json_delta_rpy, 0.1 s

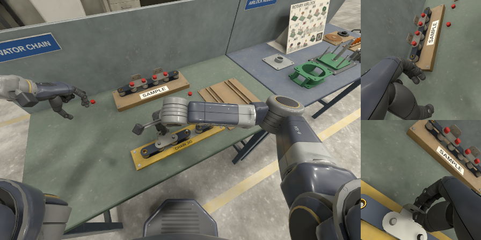R 411 75 927, -9 -4 -99, 87 48 -10, 0, tips 15 39 124, 24 54 125, 6 53 125, -10 42 56, -22 42 51. L 433 369 1042, 0 0 -100, -90 43 0, 49, tips 15 -15 124, 24 -79 126, 6 -79 126, -10 -40 66, -21 -39 60. Base. Head 0 54. Camera 106 2 1436, 58 0 -81, 0 -100 0

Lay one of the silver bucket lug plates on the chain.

{"right": {"position": {"x": 0.2, "y": -0.1, "z": -1.2}}}
